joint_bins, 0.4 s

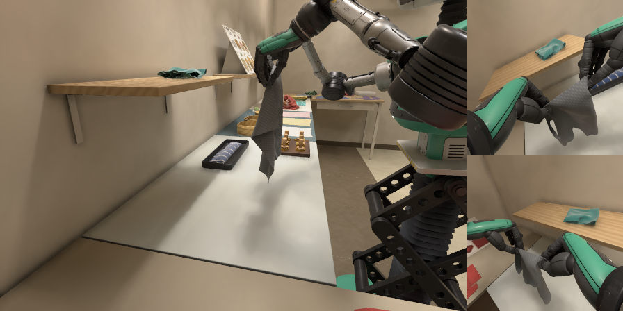R joints 75 28 -46 107 76 -70 56, 467 73 395, -22 64 -74, 91 41 9, 0, tips 15 40 125, 20 50 126, 4 47 125, -12 47 122, -28 49 109. L joints 84 68 -51 131 68 -82 69, 459 175 372, 20 -25 -95, -98 -10 -18, 0, tips 13 -37 125, 19 -49 125, 3 -48 126, -12 -47 121, -28 -49 110. Torso joints 279. Base. Camera 288 868 406, 34 -88 -33, -93 -36 0

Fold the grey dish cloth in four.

130 128 127 128 127 126 130 2 128 128 128 128 128 128 128 128 128 128 128 128 128 128 128 128 129 129 128 129 129 128 0 128 128 128 128 128 128 128 128 128 128 128 128 128 128 128 128 128 128 128
